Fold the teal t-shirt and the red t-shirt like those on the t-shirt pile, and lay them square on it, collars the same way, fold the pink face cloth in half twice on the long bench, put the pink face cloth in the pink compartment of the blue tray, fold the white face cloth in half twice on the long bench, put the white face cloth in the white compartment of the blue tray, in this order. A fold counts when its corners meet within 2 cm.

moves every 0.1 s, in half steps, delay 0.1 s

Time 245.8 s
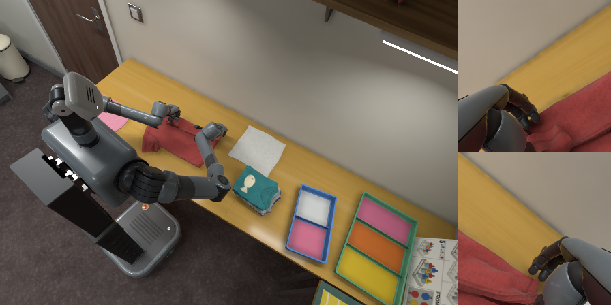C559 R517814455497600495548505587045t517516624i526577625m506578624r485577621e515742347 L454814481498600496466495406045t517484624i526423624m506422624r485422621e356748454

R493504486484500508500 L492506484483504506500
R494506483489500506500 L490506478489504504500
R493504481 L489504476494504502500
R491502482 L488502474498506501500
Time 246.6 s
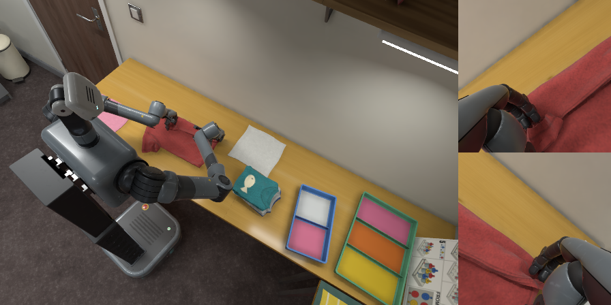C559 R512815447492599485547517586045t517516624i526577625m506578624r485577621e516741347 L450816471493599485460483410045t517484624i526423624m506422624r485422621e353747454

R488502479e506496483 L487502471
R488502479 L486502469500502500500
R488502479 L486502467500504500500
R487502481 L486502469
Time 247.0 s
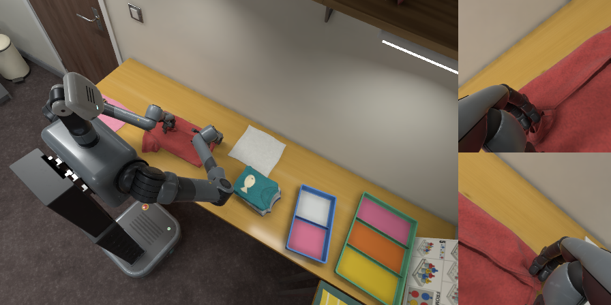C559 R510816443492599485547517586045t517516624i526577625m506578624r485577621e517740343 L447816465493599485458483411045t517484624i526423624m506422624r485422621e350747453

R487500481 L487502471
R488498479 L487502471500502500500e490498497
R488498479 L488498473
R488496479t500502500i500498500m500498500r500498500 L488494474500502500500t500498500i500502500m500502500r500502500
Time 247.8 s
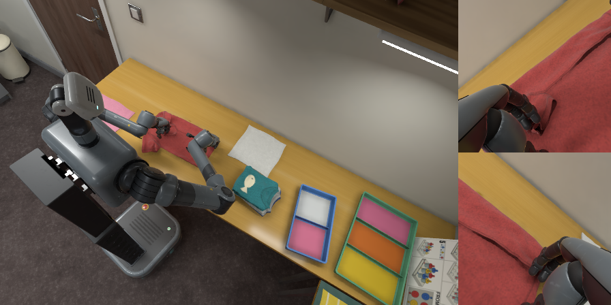C559 R505812434494599488548514587040t517520623i526575625m506576624r485574621e519740334 L441813454493599488454486412039t517480623i526425624m506424624r485426621e344746450

R491456488507500495500t500501500i500498500m500498500r500498500 L483460489507504495500t500498500i500504500m500504500
R493468492505500496500t500502500i500499500m500499500r500499500 L489470493505504496500t500494500i500504500m500503500r500503500
R496484495t501512498i499493499m500496500 L493484498t501485496i499509498m500506499r500504500
Rt500499500i500499500m500499500 Lt500501500i500500501m500501500r500499500
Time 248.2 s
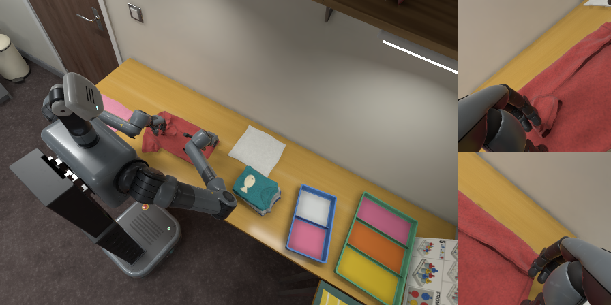C559 R504804432496600492548508587033t517524623i526572624m506574624r485571621e520738329 L438805452496600493451492413026t517472623i526431624m506428624r485430621e338743450

Rt500503500i500498500m500499500 Lt499509502i500496501
Rt499492502i500503501m500500501 Lt499513503
Rt500495501 Li500498500
R497500499 L497500499
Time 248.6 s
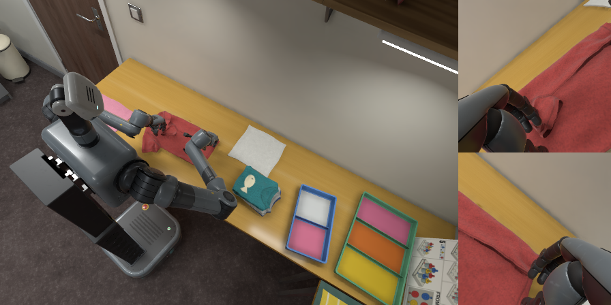C559 R504804432496600492548509587029t517525624i526570625m506572625r485571621e520738329 L438805452496600493451492413031t517476624i526429625m506429624r485429621e338743450

R494502489502500499500e502496493 L490500491502496499500
R489506476504500499500 L480500482504490499500
R480512463506500498500 L467502469506484498500e483506483
R473514455506500498500 L456504461506478498500e477508477
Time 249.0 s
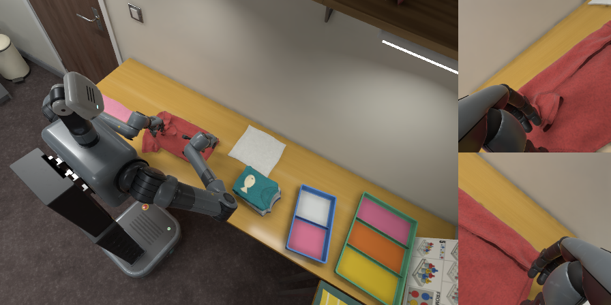C559 R502805429497600494548507587032t517522624i526571625m506572625r485571621e520737326 L435805449497600494455494411032t517477624i526429625m506429624r485429621e337743449

R473514448507500495500 L450506457508476497500e474512469
R475516449507500495500 L451508458508476497500
R479514461 L460508466506482498500
R484510474504500499500 L472506476504488501500
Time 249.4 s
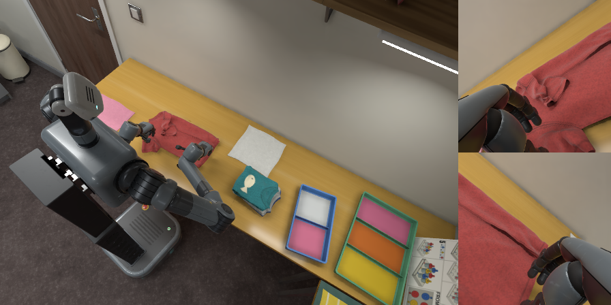C559 R497808419500600499548501588033t517522624i526571625m506572625r485571621e518739317 L424806441500600499471499404032t517477624i526429625m506429624r485429621e331745443

R491506488 L488504490503494501500
hold
hold
L500500500
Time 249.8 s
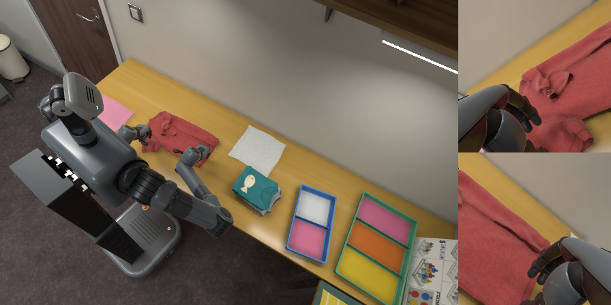C559 R495809416500600500548500588033t517522624i526571625m506572625r485571621e517740313 L422807439499600501475501403032t517477624i526429625m506429624r485429621e329747440

R500500500t500501500i500499500m500499500 L500500500500498500500
R499506498 L496508501500496500500
R499514498t500502500i500498500m500498500r500498500 L491518503500492500500
R501524496t500505499i500497499m500498499 L486530507500488500500
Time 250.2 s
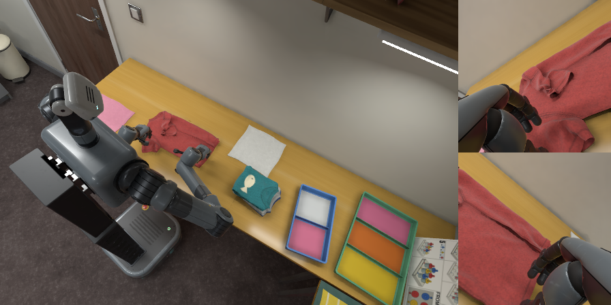C559 R495810416500600500548500588031t517523624i526570625m506571625r485571621e517740313 L422808439499600501477501403032t517477624i526429625m506429624r485429621e329747439

R501530496t500502500i500498500m500498500r500498500 L484538508500486500500
R501532496t500505499i500497499 L486538507500488500500e500506494
R497530497t500509498i500495499m500497499r500499500 L491532505500492500500
R497526499t500499500i500501500m500499500 L495526504500496500500
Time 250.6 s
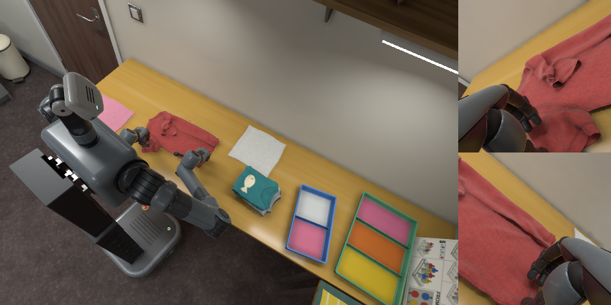C559 R495816416500600500548500588024t517527623i525567624m506569625r485569621e515742313 L418816441499600501486501401032t517477624i526429625m506429624r485429621e329748437

R500520500 L498522501
R500516500e500502506 L498518501
R500512500 L500516500
R500508500 L500514500
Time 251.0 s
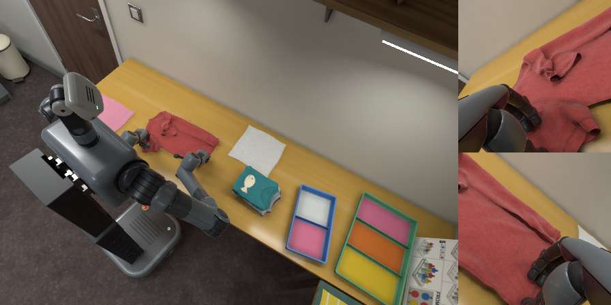C559 R495820415500600500548500588025t517526623i525568624m506568625r486568621e514744313 L418820441499600501487501401032t517477624i526429625m506429624r485429621e329750436

R500508500t500502500i500499500m500499500r500498500 L500510500t500498500i500502500m500502500r500502500
Rt500505499i500498500r501494500 L501506502t501494499m500501500r501506500
R501508502t501516496i499492498m500496499 L500506506t502485497i499507499m500503500
R501506504t503528490i499485495m500492497 L501506508t503473492i499514496m500506498
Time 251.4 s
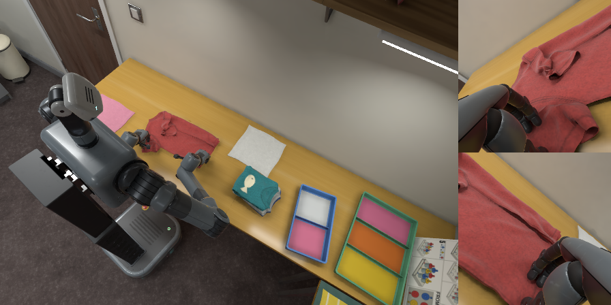C559 R495820416500600500548499588022t517528623i525567624m506566624r486565621e514744314 L418821441500600501487501401028t517475623i526431625m506430624r486432621e330750436

R501506504t504532486i499482494m500490497r500498500 L501506508t504466486i498520494m500510497r500502500
R501502504i499486495m500491497r500498500 L500504506t503474488i499517494m500509497r500503500
R503500503t503520490m500493498r500497500 L499502504m500507498r500504500
R503502503t503521490i499485495m500492498r500497500 L499502504t503483492i499515495m500505499r500504500
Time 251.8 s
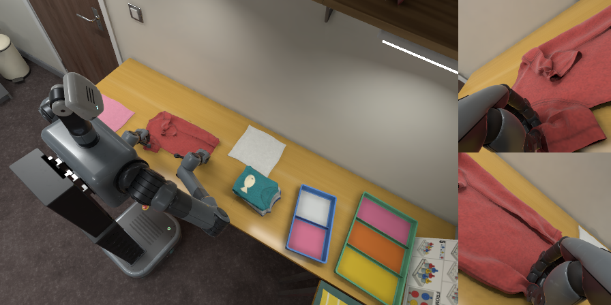C559 R495821417500600500548500588000t518544619i525559622m506560622r486561621e514745314 L418822443499600501487501401000t517452617i525440622m506440621r486436621e330750436

R504504505i499484494m500492498r500497500 L500502506i499516495m500505500r500504500
Rt503522489i499483494m500491498r500497500 L500502506t503482491i499517494m500506499r500503500
R503504503t504523488i499482493m500491497r500496500 L501504508t504481490i499518493m500507498r500504500
R503504503t505524488m500491497 L501504508t504480489i498519492m500507497
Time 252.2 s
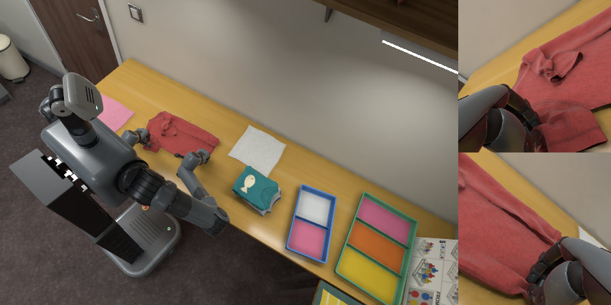C559 R496821417500600500548500588000t517545619i524558623m506557623r487557621e514745315 L419821443500600501487501401000t517452618i525440623m506441622r486441621e330749437

R501504504i499483493m500491497r500497500 L499504509
R501504504t505524487i499482492 L499504509t504479489r500501500
R504504505t505525486m500490496r500498500 L501504508r500501500
Ri498481492 L500504506m500507497
